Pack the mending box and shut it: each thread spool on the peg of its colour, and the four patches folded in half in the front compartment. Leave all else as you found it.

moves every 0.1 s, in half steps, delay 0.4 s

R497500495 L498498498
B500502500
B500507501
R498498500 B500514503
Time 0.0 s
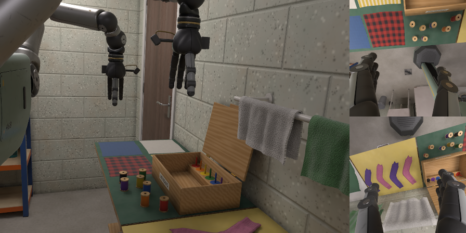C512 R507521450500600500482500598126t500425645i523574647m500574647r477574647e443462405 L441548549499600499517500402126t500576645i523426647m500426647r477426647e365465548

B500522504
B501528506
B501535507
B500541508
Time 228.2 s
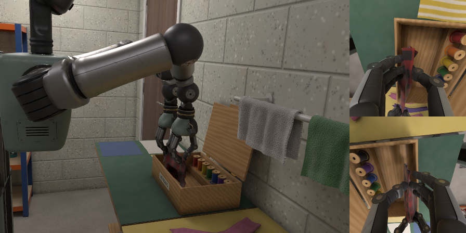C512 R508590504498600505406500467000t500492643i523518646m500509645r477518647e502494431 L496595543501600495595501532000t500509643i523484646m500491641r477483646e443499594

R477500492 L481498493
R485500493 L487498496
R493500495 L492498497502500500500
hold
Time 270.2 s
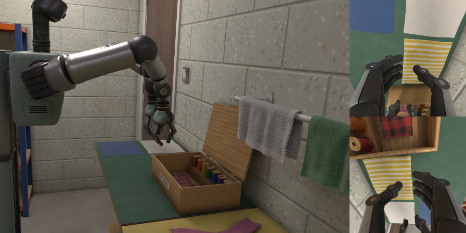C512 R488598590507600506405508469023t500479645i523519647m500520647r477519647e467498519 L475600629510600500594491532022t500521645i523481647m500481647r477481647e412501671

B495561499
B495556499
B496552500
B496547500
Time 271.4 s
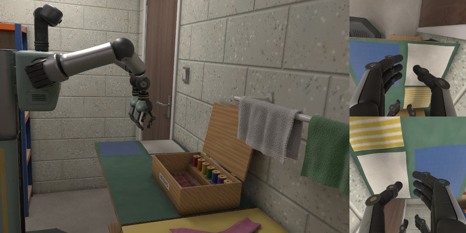C512 R462598650507600506405508469023t500479645i523519647m500520647r477519647e441498578 L449600689510600499594491532022t500521645i523481647m500481647r477481647e386501730

hold
R498498500
hold
hold
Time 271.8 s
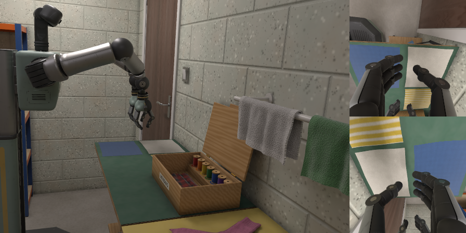C512 R462598651507600506405508469023t500479645i523519647m500520647r477519647e440498580 L449600690510600499594491532022t500521645i523481647m500481647r477481647e386501732

hold
hold
Lt500495501i500495500m500495500r500495500
Li500492502m500492502r500492502
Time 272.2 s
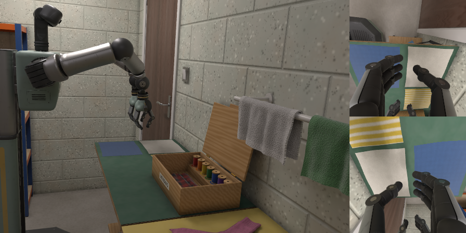C512 R462598651507600506405508469023t500479645i523519647m500520647r477519647e440498580 L449600690510600499594491532022t500521645i523481647m500481647r477481647e386501732

Lt500495501i500492502m500492502r500492502
Lt500493500i500492502m500492502r500492502
Lt500493499i500492501m500492501r500492501
Li500492501m500492501r500492501
Li500492501m500492501r500492501
Li500492501m500492501r500492501
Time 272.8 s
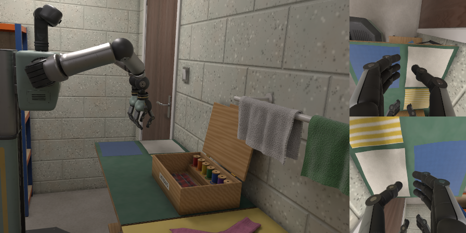C512 R462598651507600506405508469023t500479645i523519647m500520647r477519647e440498580 L449600690510600499594491532025t500516646i523473648m500474648r477474648e386501732

Li500492500m500492500r500492500
Li500492500m500492500r500492500
Li500492500m500492500r500492500
Li500492500m500492500r500492500
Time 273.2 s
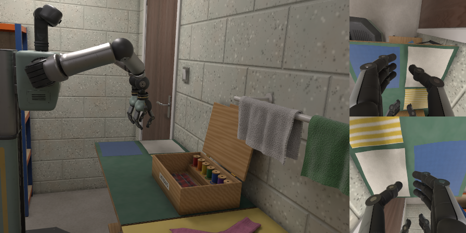C512 R462598651507600506405508469023t500479645i523519647m500520647r477519647e440498580 L449600690510600499594491532029t500511645i523464650m500464650r477464650e386501732

Rt500505501i500504500m500504500r500505500 Li500492499m500492499r500492499
Ri500508502m500508502r500508502 Li500492499m500492499r500492499
Rt500505501i500508502m500508502r500508502 Li500493499m500493499r500493499
Rt500507500i500508502m500508502r500508502 Li500493499m500493499r500493499
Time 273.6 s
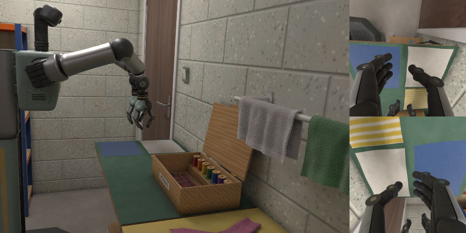C512 R462598651507600506405508469023t500479645i523519647m500520647r477519647e440498580 L449600690510600499594491532038t500510645i523455650m500455650r477455650e386501732

Rt500507499i500508501m500508501r500508501 Li500494498m500494498r500494498
Ri500508501m500508501r500508501 Li500494498m500494498r500494498
Ri500508501m500508501r500508501 Li500495498m500495498r500494498
Ri500508501m500508501r500508501 Li500496499m500496499r500496499
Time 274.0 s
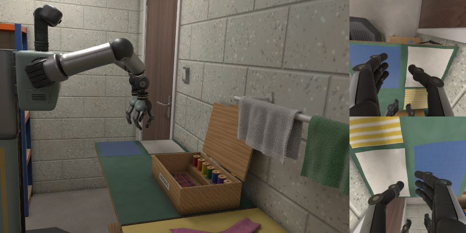C512 R462598651507600506405508469025t500484646i523526648m500527649r477527648e440498580 L449600690510600499594491532047t500510645i523446649m500446649r477446649e386501732

Rt500501500i500508500m500508500r500508500
Ri500508500m500508500r500508500
Ri500508500m500508500r500508500
Ri500508500m500508500r500508500
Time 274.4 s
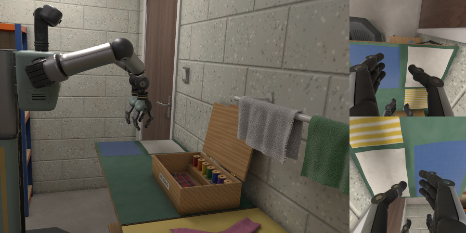C512 R462598651507600506405508469029t500489645i523535650m500536650r477536650e440498580 L449600690510600499594491532053t500510645i523439647m500439647r477439647e386501732

Ri500508499m500508499r500508499
Ri500509499m500508499r500509499
R493502495i500508498m500507498r500509498 L493502495
R488508490i500508498m500507498r500508498 L487508492500500502500
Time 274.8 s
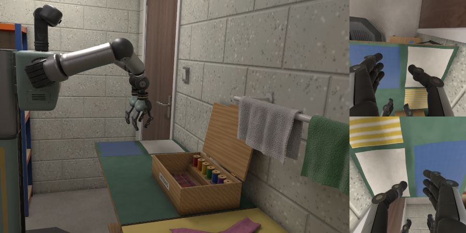C512 R462598651507600506405508469038t500490645i523545650m500545650r477545650e440498580 L449600690510600499594491532054t500510645i523438647m500438647r477438647e386501732

R480516484498498502500i500508498m500507498r500507498 L478514486
R473522477497498504500i500507498m500507498r500506498 L471520481501498504500
R464528472497498504500r500504499 L464526475501498506500
R459534467497498504500 L460532471501500506500
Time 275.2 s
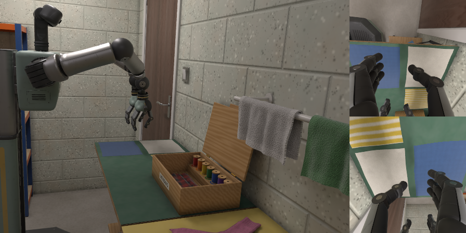C512 R461599651507600506405508469046t500490645i523554649m500554649r477555649e440498579 L448600689509600499594491532054t500510645i523438647m500438647r477438647e386501732

R457536466495498505500i500501500 L457534468501500506500
R459536467495498505500 L456534470501498506500
R461538469495498505500 L458538473501498506500
R462542471 L460542475499498506500
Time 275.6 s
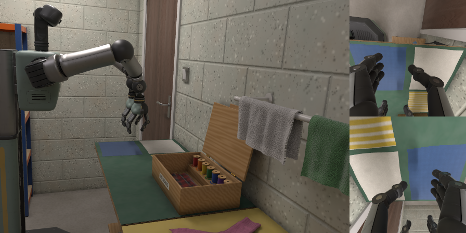C512 R455604646504600504406505468053t500490645i523562647m500561647r477562647e442501576 L441605685506600500594495533054t500510645i523438647m500438647r477438647e387504732

R466548476 L463548477
R469554478e506528501 L469552480500500502500e514530492
R478548486 L478548486e514526488
R485540491 L485542493
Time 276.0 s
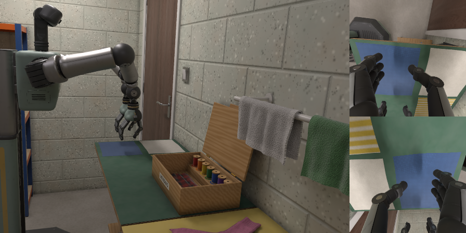C512 R446613639501600500406501466054t500490645i523563647m500562647r477562647e443506573 L432614679501600500594499534054t500510645i523438647m500438647r477438647e390509730

R492530497 L492532497
R496520499 L496520499
R498508500 L498508500
hold
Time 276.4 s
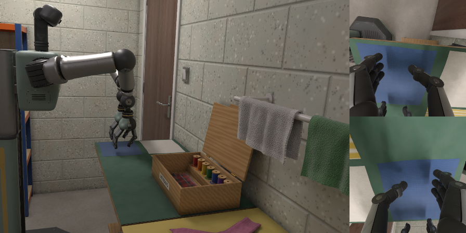C512 R441623635500600500406501466054t500490645i523562647m500562647r477562647e444511573 L427624676500600500594500534054t500510645i523438647m500438647r477438647e392515729

hold
R498500500
R500504500 L498502500
R498506500 L498506500
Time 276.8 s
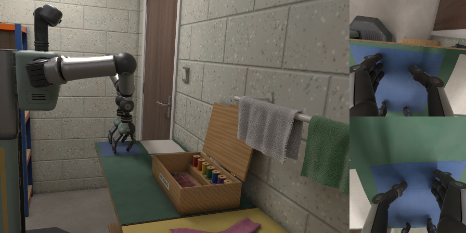C512 R440627635500600500406501466054t500490645i523562647m500562647r477562647e445513574 L426628675500600500594500534054t500510645i523438647m500438647r477438647e393517729

R498506498 L498506500
L498504500
R498502498 L498502500
L498502500
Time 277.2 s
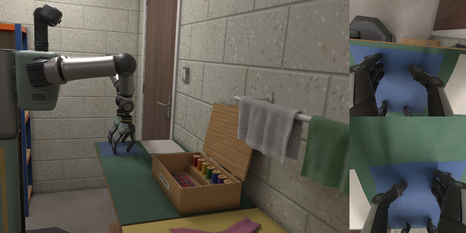C512 R440628635500600500406501466054t500490645i523562647m500562647r477562647e445514574 L426629675500600500594500534054t500510645i523438647m500438647r477438647e393518729

hold
Lt500499500
hold
Lt500498500
Lt500501501i500505500m500506500r500506500
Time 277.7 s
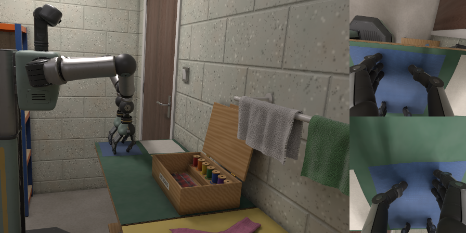C512 R440629635501600501406501466054t500491645i523563647m500562647r477562647e445514574 L426630676500600500594500534054t500509644i523437647m500438647r477438647e393518729

Lt500503502i500510502m500510502r500510502
Lt500505502i500510502m500510502r500510502
Lt500506502i500510501m500510501r500510501
L500504500t500506501i500510501m500510501r500510501
Li500510501m500510501r500510501
Lt500504501i500510501m500510501r500510501
Lt500502501i500510501m500510501r500510501
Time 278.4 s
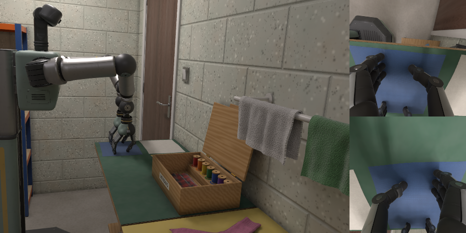C512 R440629635501600501406501466054t500490645i523563647m500562647r477562647e445514574 L426629675499600500594501534050t500511646i523444648m500444648r477444648e393518729

Lt500500501i500510500m500510500r500510500
Lt500498500i500510500m500510500r500510500
Lt500496499i500510500m500509500r500509500
Lt500495499i500509500m500509500r500509500
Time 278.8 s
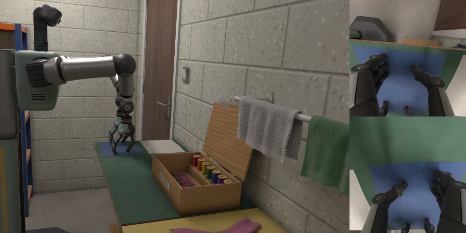C512 R440629635501600501406501466054t500490645i523563647m500562647r477562647e445514574 L425629675499600500594502534046t500514646i523450648m500450648r477450648e393518729

hold
Ri500496500m500497500r500497500 Lt500498499
Ri500490502m500490502r500490502 Lt500500499i500508499m500507499
Lt500501500r500507499
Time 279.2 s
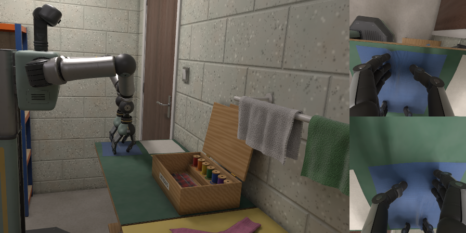C512 R440629635501600501406501466054t500490645i523563647m500562647r477562647e445514574 L426629675498600499594502534039t500512646i523454648m500455648r477454648e393518729

Ri500490501m500490501r500490501 Li500507499m500506499
R502502500500500500500i500490501m500490501r500490501 Li500505499m500505499
Ri500490501m500490501r500490501 Lr500508499
Ri500490501m500490501r500490501
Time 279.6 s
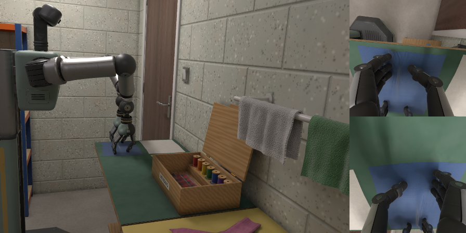C512 R440629635500600500406500466051t500490645i523560647m500559647r477558647e445514574 L426629675498600499594502534032t500509645i523459648m500459648r477456648e393518729

Ri500490501m500490501r500490501
Ri500490501m500490501r500490501
Ri500490500m500490500r500490500
Ri500490500
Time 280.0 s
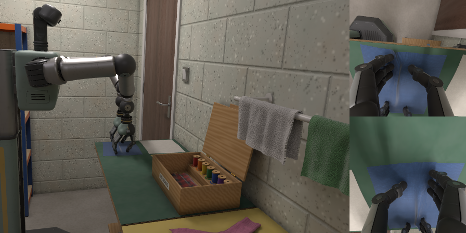C512 R440629635499600500406499466044t500490645i523553648m500552648r477552648e445514574 L426630675499600499594501534028t500509645i523463647m500463647r477459647e393518729

Ri500491500m500492500
R504504501i500492500m500493500r500493500
Rm500493500
Rr500494500
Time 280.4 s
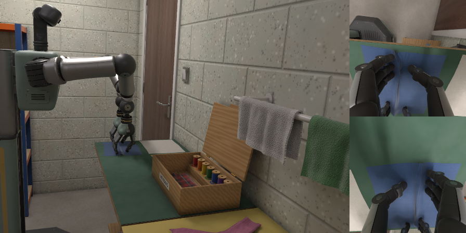C512 R439628635498600500406499466038t500490645i523546648m500546649r477546649e445514574 L426630675499600500594501534028t500509645i523463647m500463647r477463647e393518729

Ri500493499m500494499r500494499
Rm500494499
Ri500493499m500494499r500494499
Ri500493499m500494499r500494499
hold
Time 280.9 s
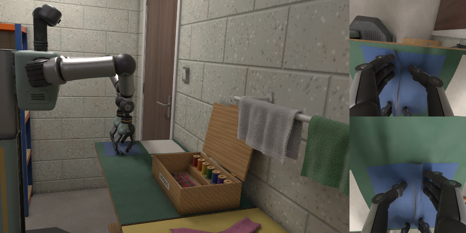C512 R439628635498600500406498466035t500490645i523543648m500542648r477543648e445514574 L426630675499600500594501534028t500509645i523463647m500463647r477463647e393518729

Rr500495499
hold
hold
hold
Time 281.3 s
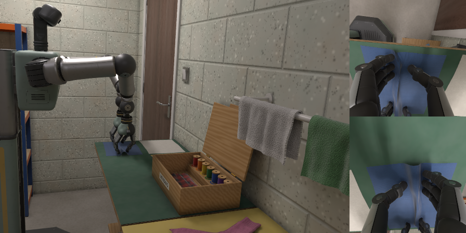C512 R440629635499600500406499466029t500491645i523539647m500537647r477539647e445514574 L426630675499600500594501534028t500509645i523463647m500463647r477463647e393518729

R502500500
hold
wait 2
Lt500498499i500506501m500506501r500506501
Li500505501m500510499
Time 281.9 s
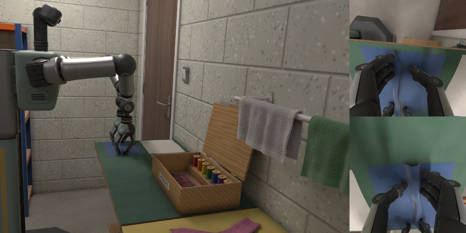C512 R440629635499600500406499466028t500491645i523537647m500536647r477535646e445514574 L426630675499600500594501534028t500509644i523463647m500463647r477463647e393518729

Li500506501
Li500507500m500510498r500507500
Lm500509498
Li500507500m500509498r500508500
Li500507500m500509498
Li500507500m500509497
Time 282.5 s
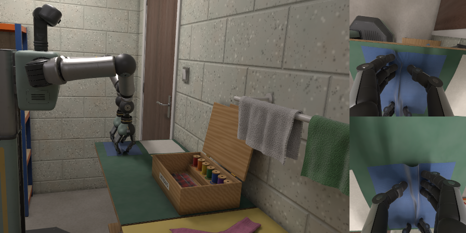C512 R440629635500600500406500466028t500491645i523537647m500536647r477535646e445514574 L426629675499600500594501534017t500507644i523464648m500472646r477464648e393518729

Li500507500m500509497r500508500
Li500508500m500509497
Lm500509496
Lm500508496r500509499
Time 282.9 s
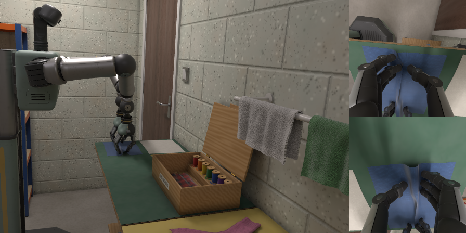C512 R440629635500600500406500466028t500491645i523537647m500536647r477535646e445514574 L426629675499600499594502534007t500507644i523466648m500482644r477466648e393518729

Rt500503499m500497500r500496500 Li500508499m500508496r500508499
Ri500494501m500496501r500495501 Lm500507497r500508499
Rm500490499r500495501 Lm500507497r500507499
Rt500502499r500495501 Lm500507497r500507499
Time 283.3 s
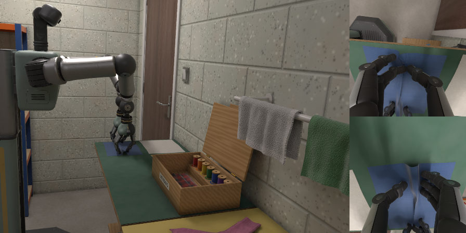C512 R440629635500600500406500466028t500491645i523537647m500536647r477535646e445514574 L426629675498600499594502534000t500507644i523466648m500492640r477468648e393518729

Ri500493500m500490498r500494500 Lr500507499
Ri500492500m500491498r500493500 Lt500498499m500507497r500506499
Rm500491498r500493500 Li500508500r500505500
Rm500491498r500493500 Lm500507497
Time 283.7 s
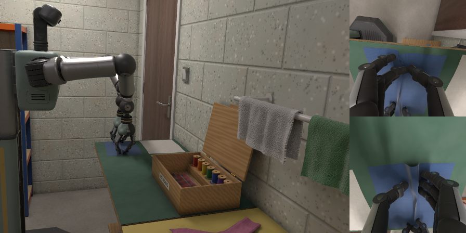C512 R440628635500600500406500466018t500493644i523536648m500529646r477530647e445514574 L426629675499600500594501534000t500508644i523466648m500495639r477477647e393518728

Ri500492500m500491497r500493499
Rm500491497r500494499 Lm500507497
Ri500492499m500491496 Lm500507496
Ri500491499m500491496
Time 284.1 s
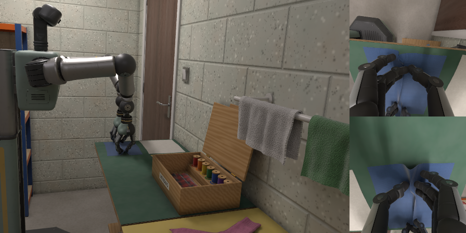C512 R440628635499600500406499466007t500494643i523535648m500519644r477522648e445514574 L426629675499600500594501534000t500509644i523466648m500496639r477483647e393518728

Rm500492496 Lm500508496
Rm500492496
Ri500493500m500492496
Rm500492496
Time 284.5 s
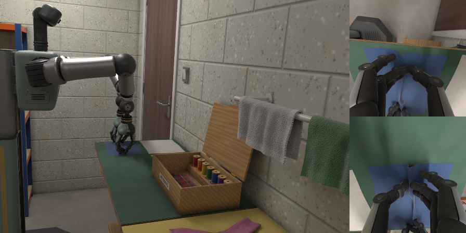C512 R440628635499600500406499466000t500493644i523533648m500511641r477517647e445514574 L426629675498600500594501534000t500509644i523465648m500496639r477483647e393518728

hold
Ri500492499m500492496
hold
Ri500492499
Ri500492499
hold
Rm500493497
Ri500493500
Rm500493497
Lt500500501i500500499m500497503r500496500
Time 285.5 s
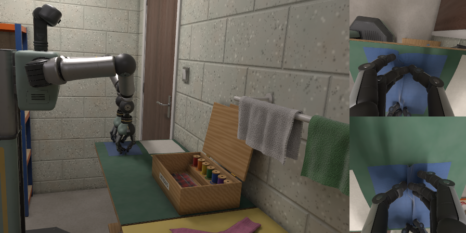C512 R440628635500600500406500466000t500491645i523528648m500507640r477517647e445514574 L426629675498600500594501534000t500510644i523465648m500497639r477483647e393518728

Ri500492499m500493497 Lm500491504
Lm500491504r500495500
Lm500491504r500495500
Rm500492497 Li500502499m500491503r500494500
Ri500492499 Lm500491503r500494500
Ri500492499 Lt500501500m500491503r500494500
Rm500492496 Lm500491502r500493500
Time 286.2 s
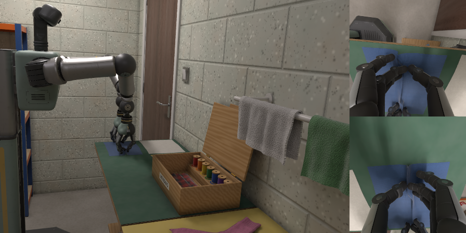C512 R440628635499600500406499466000t500490645i523527648m500507640r477517647e445514574 L426629675499600500594501534002t500509645i523463647m500490642r477480647e393518728

Ri500492499 Lm500492501r500493500
Ri500492499 L498502500m500493501r500493500
Lm500492501r500494500
Ri500492498 Lm500492501
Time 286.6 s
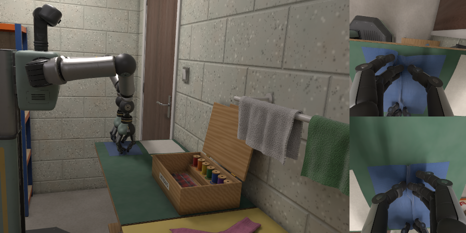C512 R440628635499600500406499466000t500490645i523526648m500506640r477517647e445514574 L426630675500600500594500534010t500509645i523464646m500482646r477474646e393518729

Lm500492500
Ri500493499 Lm500492500
R500500498 L496500499m500492500
R500496498 L496496499m500493501
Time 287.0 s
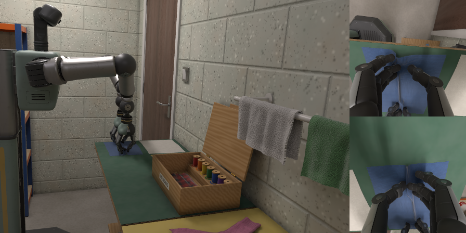C512 R440628635499600500406499466000t500490645i523524648m500506640r477517647e445514574 L426630675500600500594500534015t500509645i523464646m500476646r477467646e393518729

L498496500
hold
hold
Rm500492496
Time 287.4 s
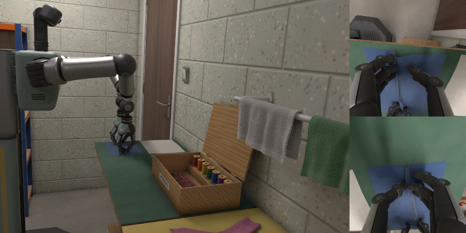C512 R440628635500600500406500466000t500490645i523519647m500506640r477517647e445514574 L426629675500600500594500534021t500509645i523464646m500471646r477466646e393518729

L498498500
hold
hold
hold
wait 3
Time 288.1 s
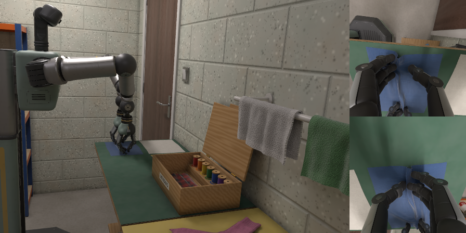C512 R440628635500600500406500466000t500489645i523516647m500505639r477517647e445514574 L426629675500600500594500534025t500509645i523465646m500468646r477465646e393518729

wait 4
R498496500 L498496500t500517500i500511500m500510500r500513500
R496492501 L496492499t500520500i500507500m500507500r500511500
R496486501 L496486499t500521500i500502500m500502500r500506500
R496482501 L496480499t500517500i500494500m500492500r500494500
R496476501 L494474499500500498500t500514500i500491500m500488500r500488500
R494472501 L494472497
R494472501 L494472497
R493472503502500500500 L494474497
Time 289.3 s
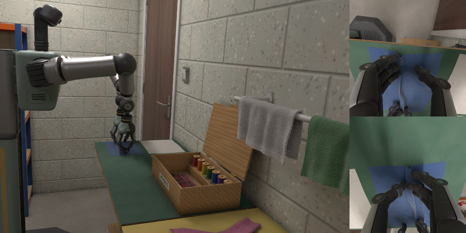C512 R440626635500600500406500466000t500489645i523516647m500505639r477517647e445513573 L426627675500600500594500534038t500528645i523470646m500473647r477474647e392516729

R495472503 L494474497
R495470503 L494476497498500500500
R493470503502500500500 L494476497
R494470501 L494476497
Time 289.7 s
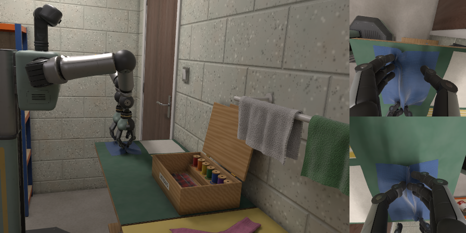C512 R439621636500600501406500466000t500489645i523516647m500505639r477517647e444509572 L425621675501600500594499534059t500538645i523463646m500463647r477463647e391513730

R496474501502500500500 L494478497
R496478501 L494482497
R496484501 L496488497
R498490502 L498492498
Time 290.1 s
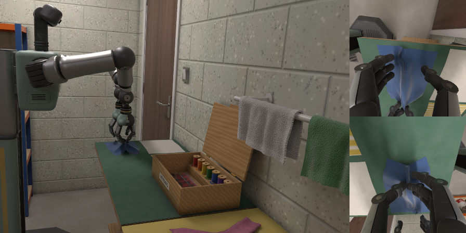C512 R438615637500600502406500466000t500489645i523516647m500505639r477517647e443506570 L424616675501600499594500534059t500539645i523462646m500462646r477462647e389510731

hold
L498496500
hold
R498498498502500500500
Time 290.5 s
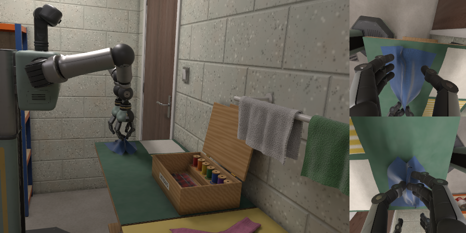C512 R438611637499600503406500466000t500489645i523516647m500504639r477517647e443504570 L424613674501600499594500534060t500539645i523462646m500462646r477462647e389508732

hold
hold
hold
hold
